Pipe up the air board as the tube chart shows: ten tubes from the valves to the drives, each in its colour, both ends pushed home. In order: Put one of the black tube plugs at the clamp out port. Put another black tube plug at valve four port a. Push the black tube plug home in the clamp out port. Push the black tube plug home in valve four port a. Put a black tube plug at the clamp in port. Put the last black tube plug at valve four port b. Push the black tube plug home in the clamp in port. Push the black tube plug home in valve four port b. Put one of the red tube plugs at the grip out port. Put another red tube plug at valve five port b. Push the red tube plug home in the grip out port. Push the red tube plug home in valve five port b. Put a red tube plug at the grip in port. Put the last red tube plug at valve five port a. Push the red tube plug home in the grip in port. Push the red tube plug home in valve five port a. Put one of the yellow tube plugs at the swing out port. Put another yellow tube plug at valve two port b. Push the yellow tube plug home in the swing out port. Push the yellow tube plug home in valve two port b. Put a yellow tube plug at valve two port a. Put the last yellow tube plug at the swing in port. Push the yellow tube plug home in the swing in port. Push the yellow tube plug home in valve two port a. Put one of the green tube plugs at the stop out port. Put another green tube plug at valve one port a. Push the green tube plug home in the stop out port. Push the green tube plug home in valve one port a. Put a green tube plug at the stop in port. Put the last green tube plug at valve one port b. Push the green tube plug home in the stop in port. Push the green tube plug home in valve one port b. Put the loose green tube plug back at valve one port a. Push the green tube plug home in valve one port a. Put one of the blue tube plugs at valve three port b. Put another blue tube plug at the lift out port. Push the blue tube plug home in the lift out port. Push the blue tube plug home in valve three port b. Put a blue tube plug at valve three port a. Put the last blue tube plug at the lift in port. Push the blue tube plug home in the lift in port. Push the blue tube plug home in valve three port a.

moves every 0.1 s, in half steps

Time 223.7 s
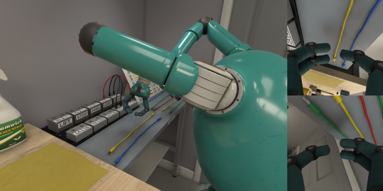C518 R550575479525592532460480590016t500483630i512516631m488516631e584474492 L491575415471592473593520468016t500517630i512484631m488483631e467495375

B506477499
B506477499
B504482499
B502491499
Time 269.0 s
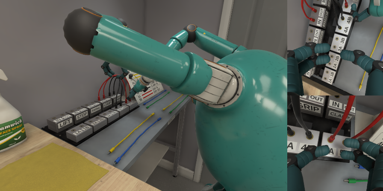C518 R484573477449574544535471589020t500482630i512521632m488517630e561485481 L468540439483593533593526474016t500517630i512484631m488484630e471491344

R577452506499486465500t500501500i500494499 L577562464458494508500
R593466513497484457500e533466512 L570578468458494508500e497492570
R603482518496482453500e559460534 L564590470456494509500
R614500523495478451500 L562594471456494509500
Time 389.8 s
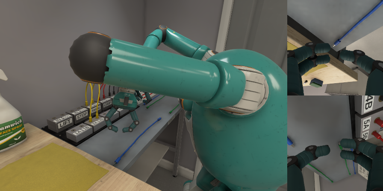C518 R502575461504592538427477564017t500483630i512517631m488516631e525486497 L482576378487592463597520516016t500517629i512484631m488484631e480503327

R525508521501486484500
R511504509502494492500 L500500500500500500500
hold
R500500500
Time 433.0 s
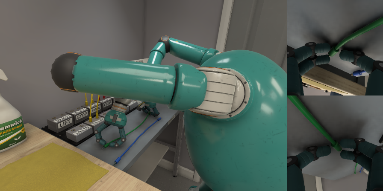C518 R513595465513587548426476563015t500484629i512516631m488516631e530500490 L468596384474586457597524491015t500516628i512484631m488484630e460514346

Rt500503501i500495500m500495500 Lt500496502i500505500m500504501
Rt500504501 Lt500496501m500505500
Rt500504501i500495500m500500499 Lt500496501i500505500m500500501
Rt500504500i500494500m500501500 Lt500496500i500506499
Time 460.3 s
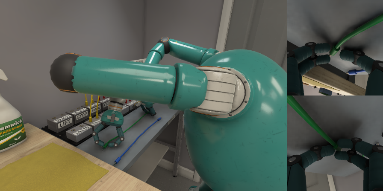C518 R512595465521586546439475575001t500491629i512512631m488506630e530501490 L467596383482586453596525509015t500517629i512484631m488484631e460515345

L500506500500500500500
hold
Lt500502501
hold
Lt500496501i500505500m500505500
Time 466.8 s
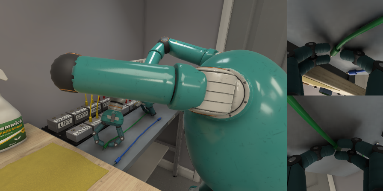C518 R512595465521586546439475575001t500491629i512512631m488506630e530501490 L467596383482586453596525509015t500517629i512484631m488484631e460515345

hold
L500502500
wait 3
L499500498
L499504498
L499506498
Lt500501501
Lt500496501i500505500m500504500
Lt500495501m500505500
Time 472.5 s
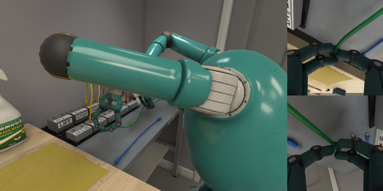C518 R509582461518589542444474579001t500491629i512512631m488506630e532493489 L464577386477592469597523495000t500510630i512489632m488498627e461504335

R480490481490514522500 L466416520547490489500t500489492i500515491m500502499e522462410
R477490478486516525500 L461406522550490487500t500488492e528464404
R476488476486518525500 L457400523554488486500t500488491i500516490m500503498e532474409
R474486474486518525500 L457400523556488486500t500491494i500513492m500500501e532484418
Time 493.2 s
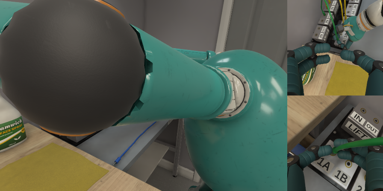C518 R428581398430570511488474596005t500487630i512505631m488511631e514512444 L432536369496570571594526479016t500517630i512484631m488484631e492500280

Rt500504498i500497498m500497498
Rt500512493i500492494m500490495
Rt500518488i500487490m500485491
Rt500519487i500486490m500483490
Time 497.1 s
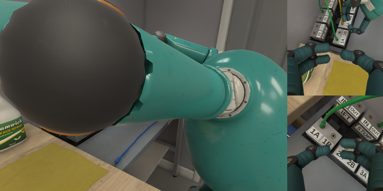C518 R447569408440579512480471594016t500483630i512516631m488516630e518496456 L435539371494574566594526480016t500517630i512484631m488484631e492499280

R585470577513494465500 L542538523470488503500
R588484581513494465500 L556548529459486503500
R589496583513492465500e535470563 L566556535453484503500
R589508583514492463500e536474558 L569560538451482504500
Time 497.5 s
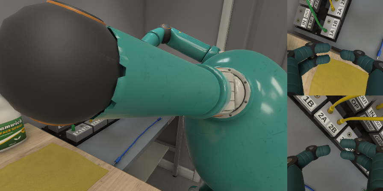C518 R467566425460590517467469589016t500483630i512516631m488516630e525487472 L448550377486591540596522482016t500517630i512484631m488484631e487500284

R589514584514492463500 L567562539451480504500e429510577
R589518584512494463500 L567562537449480504500
R589518584513494465500 L569558538449480504500
R591522584512492463500 L569564538449480504500
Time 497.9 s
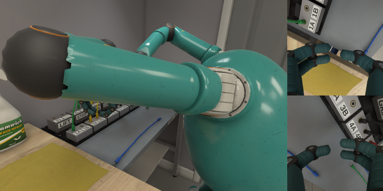C518 R487570443482595524454471584016t500483630i512516631m488516630e533484484 L462563384480598502597520488016t500517630i512484631m488484631e470503305

R589518584513492465500 L567560537452482506500
R589518584513492465500 L559552531457484504500
R588518581513494465500e532502539 L549544525465486502500e481508622
R579516571512494469500e530500531 L535532519475490501500e495494591
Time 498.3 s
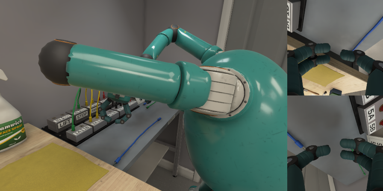C518 R506574461504595532443476579016t500483630i512516631m488516630e541485495 L474573390479593471598520493016t500517630i512484631m488484631e461507335

R565512558511494474500 L522520512484494503500e501492560
R548510542507496481500 L512512505e502494529
R531508527505498488500 L504506501498500499500e500500508
R514504513502500493500
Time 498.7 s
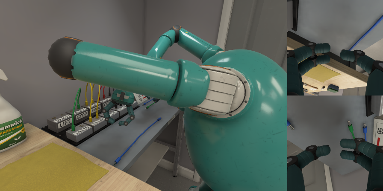C518 R515575469514592536438480576016t500483630i512516631m488516630e545485499 L476575391479592466598520494016t500517630i512484631m488484631e461506343

hold
hold
hold
B500499496
B499496487
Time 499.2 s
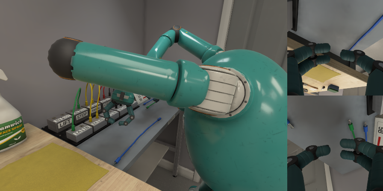C518 R516575469516592536438480576016t500483630i512516631m488516630e546485500 L476575391479592466598520494016t500517630i512484631m488484631e461506344

R501502502 B498492473
B497487458
B497483446
B496480437
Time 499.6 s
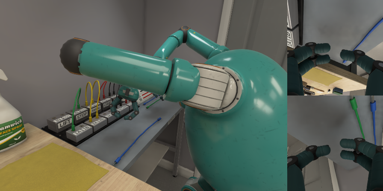C518 R529575480520592534447480583016t500483630i512516631m488516630e563485507 L481575407475592469596520482016t500517630i512484631m488484631e460506361

B495479431
B495478427
B495478427
B495479430
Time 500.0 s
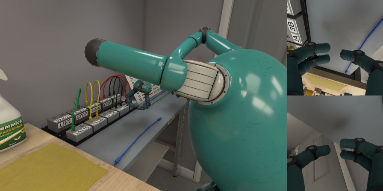C518 R557576496526592529466480592016t500483630i512516631m488516630e595485515 L494575435469592475590520462016t500517630i512484631m488484631e464506395

B495481436
B496484445
B497487457
B499491471
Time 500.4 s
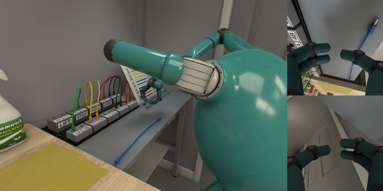C518 R582576504531592524482480596016t500483630i512516631m488516630e622485516 L509575455465592480583520447016t500517630i512484631m488484631e473506420

B500495485
hold
hold
hold
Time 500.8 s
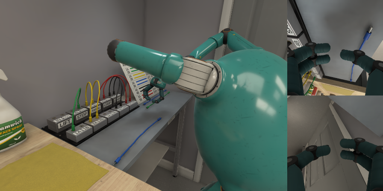C518 R585576505532592523485480597016t500483630i512516631m488516630e626485516 L511575458465592481581520445016t500517630i512484631m488484631e474506424

hold
hold
R495502511500498500500 L499502510499494501500
R485502524501494499500 L496506521499488501500e515488517
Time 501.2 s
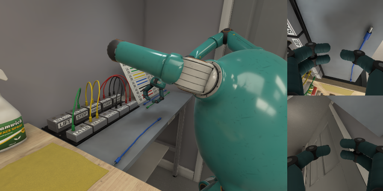C518 R585576506531592524484480597016t500483630i512516631m488516630e626486516 L511575458465591480582520447016t500517630i512484631m488484631e474506425

R476504543503490497500 L493512540497478503500e523488530
R468506560503484497500 L490514557494470506500e531500543
R458508579503480497500 L489520572492462506500
R449506592506478497500 L485520582493456507500e550514558
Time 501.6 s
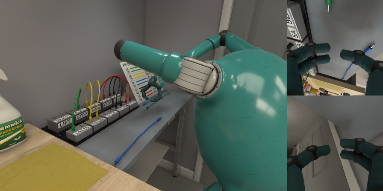C518 R578577519530591529474479594016t500483630i512516631m488516630e623489517 L509578470467589469591521464016t500517630i512484631m488484631e481506434

R446510598506476497500 L488528574496458507500e552512555
R445508599506474497500 L489530561497466506500e547518547
R445510599506474497500 L493532543497478503500
R443510601506474497500 L494530527499486504500
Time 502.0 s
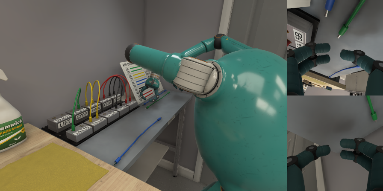C518 R566579540527589536457477587016t500483630i512516631m488516630e617494517 L507585483473587458596524488016t500517630i512484631m488484631e491511444

R443508598506474497500 L496522513
R447510593506476497500 L499516504
R453516582506478497500 L500508500501500499500
R462522566504482498500
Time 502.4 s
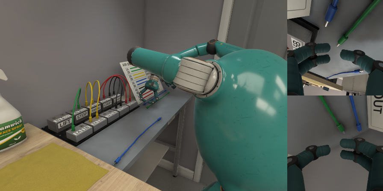C518 R555581560523587543442476578016t500483630i512516631m488516630e608503517 L506588484474586457596525491016t500517630i512484631m488484631e492514445

R473524546503488500500
R481524529503492500500
R490522513
R497516503
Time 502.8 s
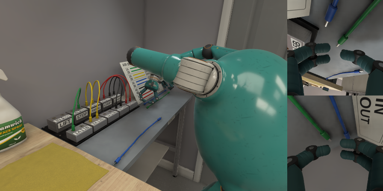C518 R551586568520587546437476574016t500483630i512516631m488516630e603510516 L506588484474586457597525491016t500517630i512484631m488484631e492514445

R500508500
hold
hold
hold
R503506497 L503506500
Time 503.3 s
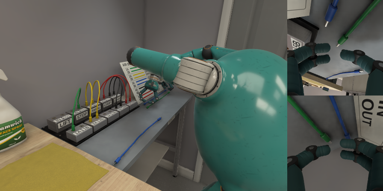C518 R551588568520586546437475574016t500483630i512516631m488516630e603510516 L506588484474586457597525491016t500517630i512484631m488484631e492513445

R508512494 L506514500
R515522493 L510524498
R518526492 L511528500
R514528494 L508528500
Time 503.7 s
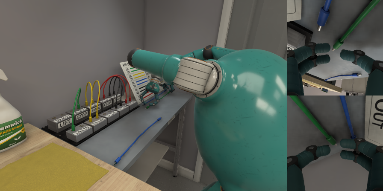C518 R554592566520586546437475574016t500483630i512516631m488516630e606511517 L508593484474586457597525491016t500517630i512484631m488484631e493516446

R506522497500502500500 L504522498
R501516499 L501516499
R500508500 L500510500
hold
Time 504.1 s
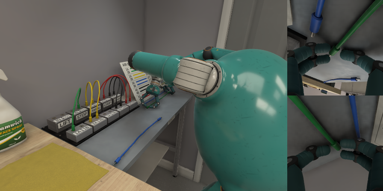C518 R554595566521586546438475574016t500483630i512516631m488516630e605513517 L509596484474586457597525491016t500517629i512484631m488484631e493518447

R500502500
hold
hold
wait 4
R497500500 Lt500501501
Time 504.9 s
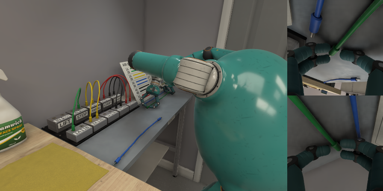C518 R554595566521586546438475574016t500483630i512516631m488516630e605513517 L509596484474587457597524491015t500517629i512484631m488484631e493518447

hold
R500500500
hold
hold
R501500501 Lt500502501
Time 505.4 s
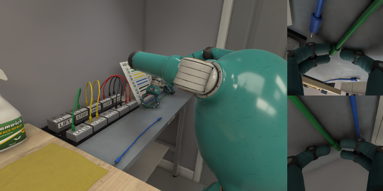C518 R554595566521586546438475574016t500483630i512516631m488516630e605513517 L509596484474587457597524491015t500517629i512484631m488484631e493518447

R503502503
R501504501 L500506500
R501506501
Rt500504500i500496500m500496500 Lt500497501i500504500m500504500
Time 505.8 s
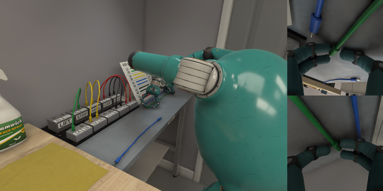C518 R555596566521586546438475574015t500484630i512516631m488516630e606513517 L509596484474587457597524491015t500517629i512484631m488484631e493518447

Rt500504500i500495500m500495500 Lt500496501i500505500m500505500
Rt500504500i500495500m500495500 Lt500496501i500505500m500501500
Rt500504500i500495500m500495500 Lt500496500i500505500m500499500
Ri500495500m500495500 Lt500502500i500505500
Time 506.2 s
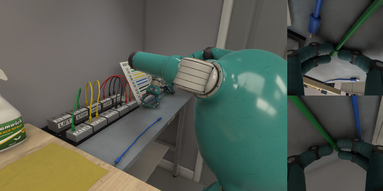C518 R555596566521586546438475574006t500488630i512511631m488511630e606513517 L509596484474587457597524491008t500513630i512489631m488485631e493518447

Rt500498500i500495500 Li500502500
Ri500500499m500495500 Lt500495497i500504498m500506497
Rm500496501 Lt500488493i500508495m500511494
Rt500500499i500501499m500496501 Lt500484490i500512493m500514493
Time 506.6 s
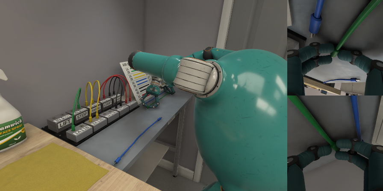C518 R555596566521586546438475574005t500485630i512510630m488506629e606513517 L509597484474587457597524491006t500512629i512490630m488488629e493518447

Rt500505498i500496499m500499500 Lm500512494
Rt500511494i500491496m500496497 Lt500484489i500513492m500511496
Rt500516490i500487493m500492494 Li500516492
Rt500516489i500485491m500491495 Lt500486491m500501502
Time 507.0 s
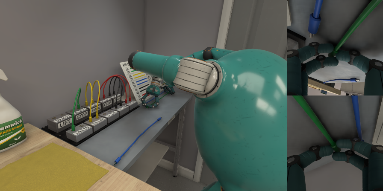C518 R555596566521586546438475574000t500489629i512510631m488500626e606513517 L509597484474587457597525491000t500509628i512489630m488499624e493519447

Rt500516489i500483490m500493496 Li500517491
Rt500513492i500483491m500496499
Rt500513491i500483490m500496498
Rt500514490i500482489
Rt500515490i500481489m500495497
hold
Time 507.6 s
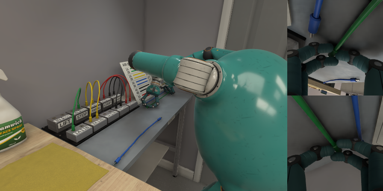C518 R555596566521586546438475574000t500491629i512510631m488499626e606513517 L509596484474587457596525491000t500509629i512489630m488499625e493518447

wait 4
R500500500 L497502500
R500498500 L497500500
R499494501t500513491i500481489m500496497 L497496500i500518489
R499486499t500509494i500484491m500499499 L499490501
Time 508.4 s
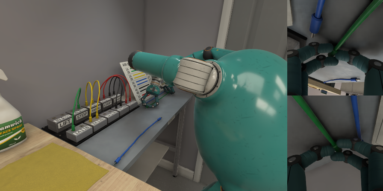C518 R555595566521586546438475574000t500490629i512510631m488499626e606513517 L509596484474586457596525491000t500509629i512489631m488499626e493518447

R498478496t500506497i500487493m500502501 L501482501t500490493i500516491m500498502
R504470487500502500500e504470498 L503472497500504500500t500491494i500515492m500497503
R508468474499504501500 L504464490500508500500
R520470453497510503500t500508495i500486492m500499500 L503460470503518497500m500497502
